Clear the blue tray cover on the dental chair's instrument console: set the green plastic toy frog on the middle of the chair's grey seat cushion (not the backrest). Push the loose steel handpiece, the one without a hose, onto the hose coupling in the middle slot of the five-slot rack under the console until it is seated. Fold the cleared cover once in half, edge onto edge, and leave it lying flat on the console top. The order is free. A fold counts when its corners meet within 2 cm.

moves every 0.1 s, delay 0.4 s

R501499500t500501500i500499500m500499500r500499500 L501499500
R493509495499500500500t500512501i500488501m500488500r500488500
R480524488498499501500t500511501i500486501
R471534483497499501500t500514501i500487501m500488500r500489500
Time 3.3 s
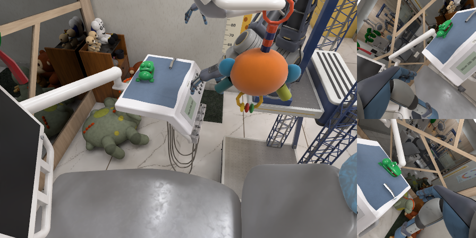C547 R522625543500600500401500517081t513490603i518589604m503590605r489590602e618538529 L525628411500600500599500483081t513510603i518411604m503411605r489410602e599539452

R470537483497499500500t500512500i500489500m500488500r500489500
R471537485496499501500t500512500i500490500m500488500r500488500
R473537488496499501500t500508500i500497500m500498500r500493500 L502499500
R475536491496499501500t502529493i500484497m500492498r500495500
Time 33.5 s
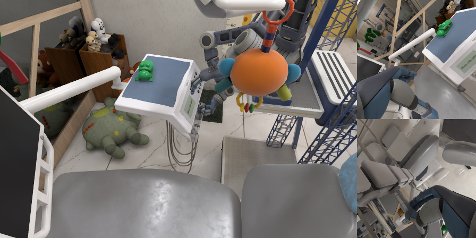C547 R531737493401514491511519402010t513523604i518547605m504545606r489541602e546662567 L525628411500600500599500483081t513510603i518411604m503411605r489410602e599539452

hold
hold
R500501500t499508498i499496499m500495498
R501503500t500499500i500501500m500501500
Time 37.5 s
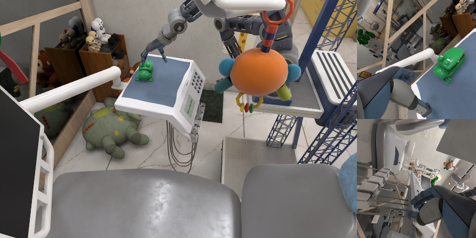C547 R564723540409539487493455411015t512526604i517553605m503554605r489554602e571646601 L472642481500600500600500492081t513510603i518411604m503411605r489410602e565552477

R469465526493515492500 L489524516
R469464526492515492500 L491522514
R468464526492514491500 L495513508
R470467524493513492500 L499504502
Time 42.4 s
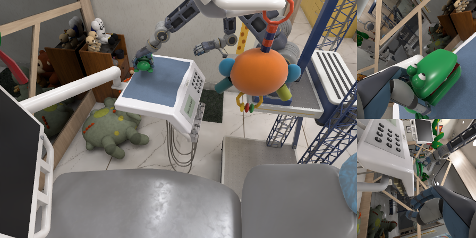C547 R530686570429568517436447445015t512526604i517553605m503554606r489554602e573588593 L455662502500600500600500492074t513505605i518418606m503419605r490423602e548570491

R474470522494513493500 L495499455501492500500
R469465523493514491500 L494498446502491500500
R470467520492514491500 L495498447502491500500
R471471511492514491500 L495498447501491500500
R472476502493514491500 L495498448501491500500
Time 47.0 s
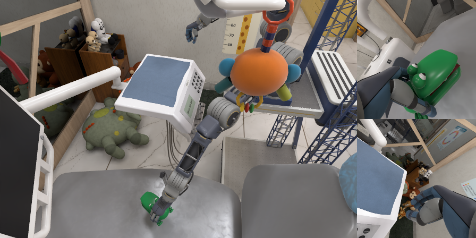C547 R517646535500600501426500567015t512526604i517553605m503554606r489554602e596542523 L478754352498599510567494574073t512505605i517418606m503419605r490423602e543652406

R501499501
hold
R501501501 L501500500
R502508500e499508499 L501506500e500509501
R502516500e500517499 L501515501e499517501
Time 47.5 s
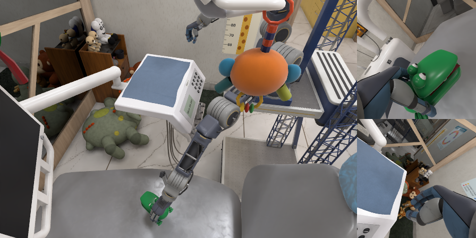C547 R517646535500600501426500567015t512526604i517553605m503554606r489554602e596542523 L478754352498599510567494574074t512504605i517417606m503419606r490423602e543652406

R501522500e499522499 L500522501e500525501
R501525501e496523499 L500524500e502530502
R501524501e496522499 L501522500e501526501
R501521500e499521500 L501520500e500522500
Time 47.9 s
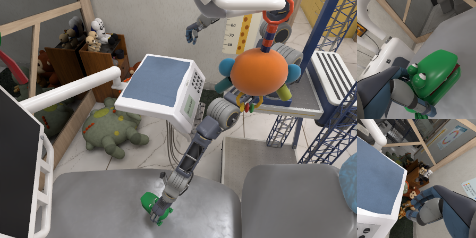C547 R517649535500600501426500567015t512526604i517553605m503554606r489554602e596543523 L478757352497599510567494574074t512504605i517417606m503419606r490423602e543653406

R502519500e501521500 L500518500e500520500
R502516501e503520501 L501515500e499515498
R501509501e505515502 L501507500e498506498
Re503506501
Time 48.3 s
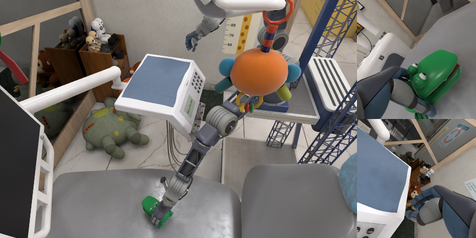C547 R517659535500600501426500567015t512526604i517553605m503554606r489554602e595553522 L478767352498599510567494574074t512504605i517417606m503419606r490423602e543665407

R501499500
hold
hold
Lt501471502i500511502
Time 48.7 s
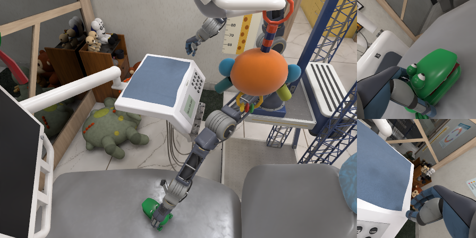C547 R517665535500600501426500567015t512526604i517553605m503554606r489554602e596561523 L478772352497599510567495574074t512504605i517417606m503419606r490423602e543671406

Lt500486502i500505501m500508500
Lt500501500i500499500m500499500
Lt500502499i500498499m500498500r500497500
Lt500503499i500497499m500496500r500495500
Lm500496500r500495500
hold
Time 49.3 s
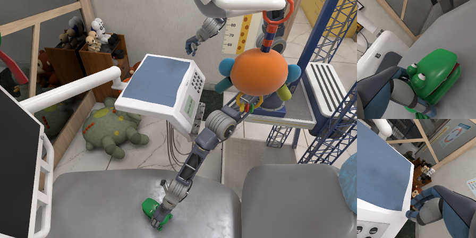C547 R517665535500600501426500567015t512526604i517553605m503554606r489554602e596561523 L478772352497599510567495574075t512505605i517417606m503418606r490423602e543670406

Lr500498500
hold
hold
hold
hold
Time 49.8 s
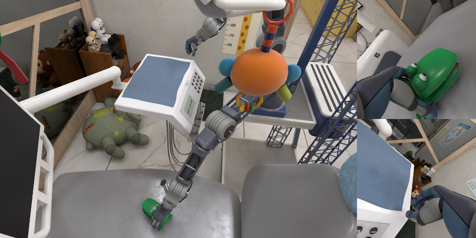C547 R517665535500600501426500567015t512526604i517553605m503554606r489554602e596561523 L478773352497599510567494574081t513508604i517413605m503413606r490418602e543671406

hold
hold
hold
hold
hold
hold
Lr499499500
hold
hold
hold
Lr500500499
hold
hold
hold
Lr500500501
hold
hold
hold
hold
hold
hold
Lr500501500
hold
hold
hold
hold
hold
hold
Lr500500499
hold
hold
hold
Lr500500501
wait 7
Lr500499500
L501498500
hold
L501493500
L501486501
L500475501t500501500m500498500r500495500
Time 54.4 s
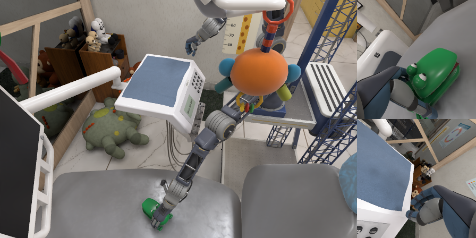C547 R517665535500600501426500567015t512526604i517553605m503554606r489554602e596561523 L478773352497599510567494574081t512508604i517413605m503413606r490418602e543671406

L501466501t500502500i500499500r500493500
L501460500i500498500m500498500
L501457500
L501467500t500501500
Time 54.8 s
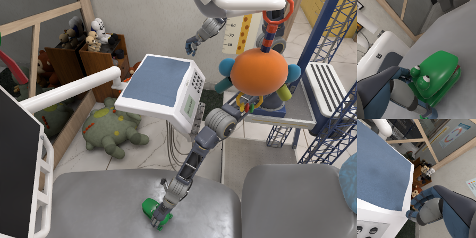C547 R517665535500600501426500567015t512526604i517553605m503554606r489554602e596561523 L478769352497599510567494574081t512508604i517413605m503413606r490417602e542667406

L501484500
hold
hold
hold
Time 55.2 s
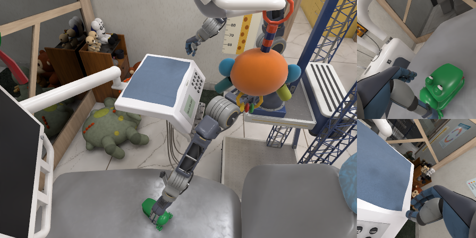C547 R517665535500600501426500567015t512526604i517553605m503554606r489554602e596561523 L478752352497599510567494574081t512510603i517413605m503411606r490410602e541649404

hold
hold
L501500500
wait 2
L501495502500501500500t500497501i500501500r500501500
L504480510500505500500t500487501i500512500m500511499r500512500
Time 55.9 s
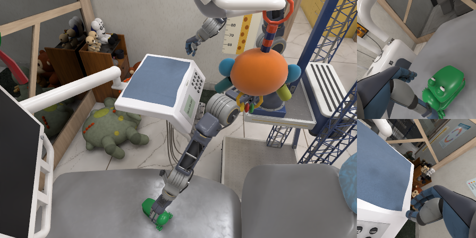C547 R517665535500600501426500567015t512526604i517553605m503554606r489554602e596561523 L478751352497599510567494574081t512511603i517413605m503411606r490410602e541645404

L506463519499509501500t500487501
L507454524499511501500t500488500m500511499r500511500
L507454526499512500500t500490499i500509499m500512500r500511500
L507455525499512500500t500488500i500512500m500513500r500511500
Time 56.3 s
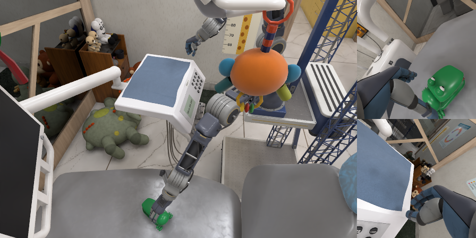C547 R517665535500600501426500567015t512526604i517553605m503554606r489554602e596561523 L478750353498599511568494573081t512510603i517414605m503411606r490410602e541645404

L507455524499512500500t500487500i500513500m500512500r500511500
L508455524499512500500t500488500i500512500m500512500r500512500
L508455524499512500500t500490500i500512500m500512500r500512500
L507455524500512501500t500491500i500505500m500511500r500511500
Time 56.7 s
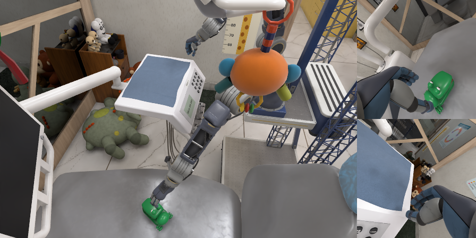C547 R517665535500600501426500567015t512526604i517553605m503554606r489554602e596561523 L480733362498600509578496562057t513495604i517426605m503424605r490424603e548624401

L507455524500512501500t500498500i500505500m500505500r500506500
L507455525499511500500t500497500m500503500r500504500
L507454525499511500500t500498499m500501500
L508455524499512500500t501488497i500507498m500503499
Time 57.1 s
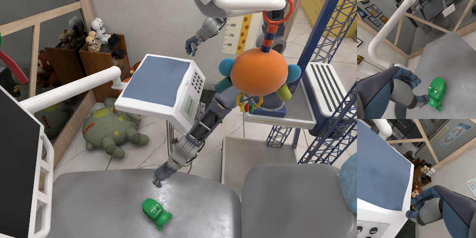C547 R517665535500600501426500567015t512526604i517553605m503554606r489554602e596561523 L483716371499600507587497549031t512482604i517440605m503438605r490437603e556606402

L508456524499512500500t501495499i500503499m500501500
L507457525499512500500t501486496i500508498m500504499
L507459527499512500500t500499500i501500500m500501500
L507465530499511501500t499506502i500496502m500499501
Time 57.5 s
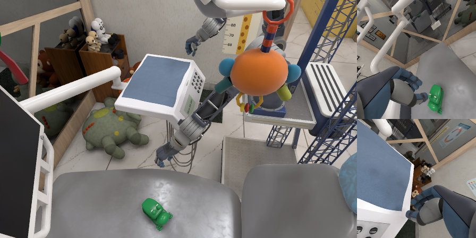C547 R517665535500600501426500567015t512526604i517553605m503554606r489554602e596561523 L486694383500600506595498531018t512477604i517447605m503446605r490446603e566591408

L507470533499511501500t499509503i500494502
L507476536500511500500
L506482539500510500500m500499500
R501499500499500500500 L506488543499509500500
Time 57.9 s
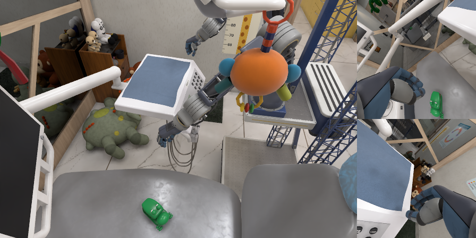C547 R517665535500600501426500567015t512526604i517553605m503554606r489554602e596561523 L489676394501600504599499513002t513466602i517453604m503449604r490447603e575579415

L506493546499509500500
L506497549500509501500
L506500550500509501500
L506501550499509500500
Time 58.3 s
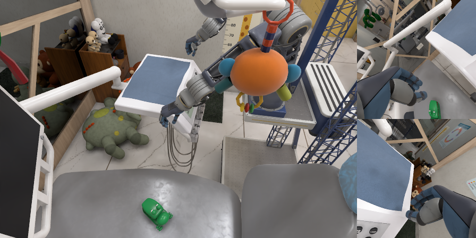C547 R517665535500600501426500567015t512526604i517553605m503554606r489554602e596561523 L491666410500600502600500497014t512474604i517447606m503447606r490447603e581572421

L506501547499508500500
L504500529500505500500
L502500510
R501499500
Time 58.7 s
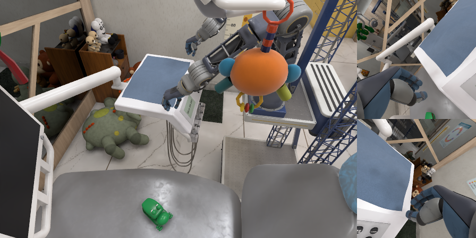C547 R517665535500600500426500567015t512526604i517553605m503554606r489554602e596561523 L493664431500600501599500483015t512474605i517447606m503447605r490447603e583568428

hold
hold
R492513496 L499514507
R485527493500499500500 L497528514499500501500
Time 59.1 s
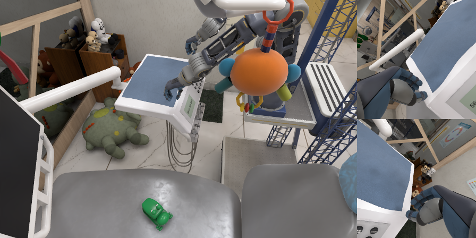C547 R517665535500600500426500567015t512526604i517553605m503554606r489554602e596561523 L494665444500600500597500476015t512474605i517447606m503447605r490447603e582567433

R488529493 L498529512
R496521495 L502521507
R501513497 L502514502
R502509499 L501509501
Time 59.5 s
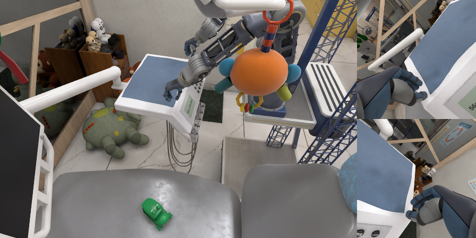C547 R515669534500600500426500567015t512526604i517553605m503554606r489554602e593562522 L494669446500600500597500476015t512474605i517447606m503447605r490447603e580568432

R506504499
R510501498501500501500 L503502500
R513502497504500504500 L509503498502500505500
R514503496508500508500 L515504496503500511500i500499500
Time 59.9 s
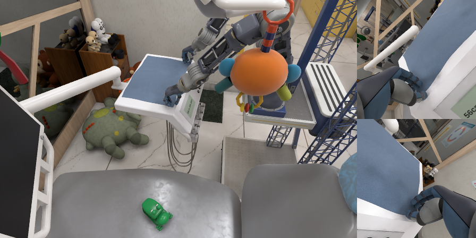C547 R512678532500600500425500567015t512526604i517553605m503554606r489554602e583566518 L493678448499600500597500476015t512474605i517447606m503447605r490447603e573571430

R514504496510500511500 L516505495504500515500e519521447
R512505496512500513500t499494502 L514505497505500517500t500507502i501499500e518530443
R511505496513500513500t497491503 L513505497505500517500e517535445
R510504496512500514500t499497501 L512505498505501518500t500501500e515540449
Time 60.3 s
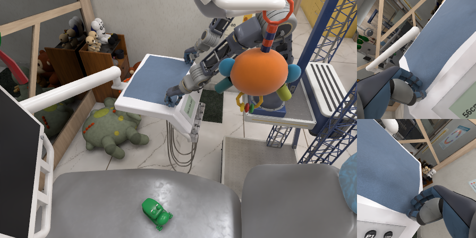C547 R516678531496600504426494567012t513529603i517553605m503554605r489554602e584566516 L495678448494600501597506476010t513470603i517447606m503447605r490447603e574572427

R509504497512500514500m500499500 L510505498505500518500i500501499m500502500e513544453
R508504498513500514500t500501500m500498500 L508505498505500517500m500503500e512548457
R507504498513500514500 L507504499505500517500
R507504498512500513500m500497500e481526467 L507504499505500517500i500501500m500505499
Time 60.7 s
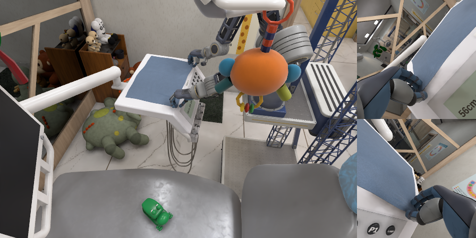C547 R519679530477595521429469563017t513525605i517553606m504555605r489554602e583568510 L499679447469595507592532477017t513475605i518446606m503445605r490447603e582583405

R505502499507500508500m500496499e489518477 L505502499503500511500
Lm500505499
Rm500499499 Lm500505498
Rm500501500
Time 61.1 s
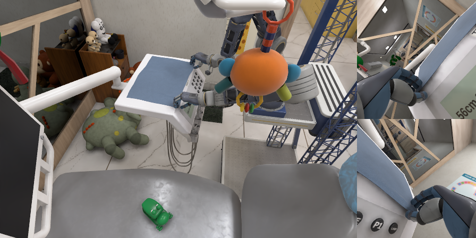C547 R521681529458583538439444555017t512525605i517554606m504556606r489554602e575576499 L501681447445583513580556480017t513475604i518446605m503444606r490447603e587602387

Ri500498499 Lm500505498
Lm500505499
hold
hold
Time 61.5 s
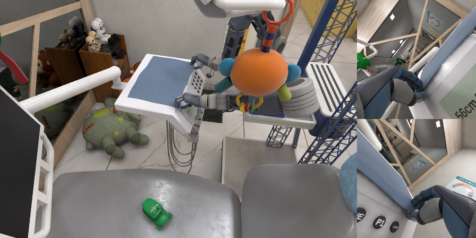C547 R522681529454579541441439553015t513525605i517554606m504552605r489554602e572581493 L501681446440578515576562481016t513475604i518447605m503446605r490447603e589611382

hold
R500498501t500506499i500496500m500495500r500494500 L500499500t500495500i500504500m500502499r500506500
R500497502 L499497500m500501500
R499496503r500494500 L499496501t500495500r500506499
R499495502t500504500i500496500m500495500r500494500 L499495501t500495500i500504500m500499500r500506499
R500495502i500496500m500495500r500494500 L499495501t500495500i500504500r500506500
R500496502t500503500i500496500m500495500r500494500 L499496500t500495500i500504500
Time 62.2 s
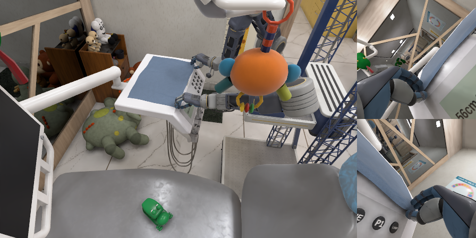C547 R522681529454579541441439553014t512526605i517552605m504552605r489553603e573580493 L501681447440578515576562481014t513474604i518448605m503447605r490447603e589611382

R500497501t500504500i500496500m500495500r500494499 Lt500495500i500505500r500505500
Rt500504500i500496500m500495500r500495499 L501498501t500495500i500505500r500505500
R502497501t500502500i500498500m500499500r500501500 L501496501t500494499i499506499
R501495503t501509497i500495498m500498498 L500494501t500493499i499507498
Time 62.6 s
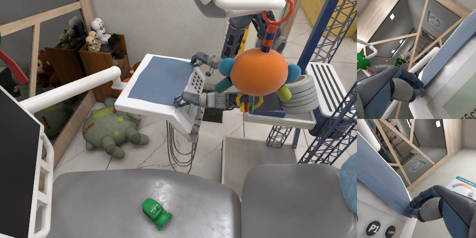C547 R521679530454579541441439553002t513532604i517548605m503546605r489545603e574579494 L500679447440579515576562481006t513468605i518452605m503447605r490455602e589609383

R498489503498500497500t502516493i499491496m500496497r500503500 L498489501499500497500t501493498i499505498r500497500
R493484503495500494500t501514495i499492497m500496498 L495482501499500494500t502487495i499508497m500502499
R486477505492500491500t501504499i500497499m500499500 L490475503498500491500t503479492i498513495m500506498r500498500
R482474507490500490500t501502499i500497499 L486474504497500489500t503479492i498514495
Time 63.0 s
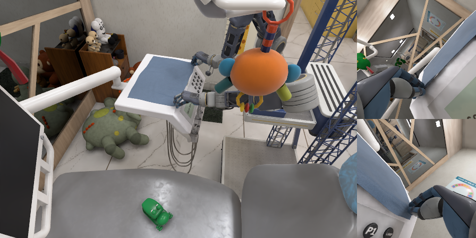C547 R521678530454579541441439553000t513534605i518544606m503541606r489539602e574578495 L500678447440579515576562481002t512466606i518455606m503447605r490461603e589608383

R488482505493500494500t501502499i500497499 L490482505498500493500
Rt500502499
R501499500i500498499 L501498500
L502499500500500500500
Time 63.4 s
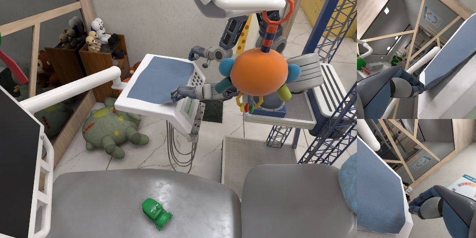C547 R516671532463587534436450558000t512537604i518544605m503541605r489542602e582570504 L496670448449585513582553479000t510459604i517457606m503449604r490459603e589595391

R501499500500500500500 L501499500
hold
hold
Rt501504499i500497499
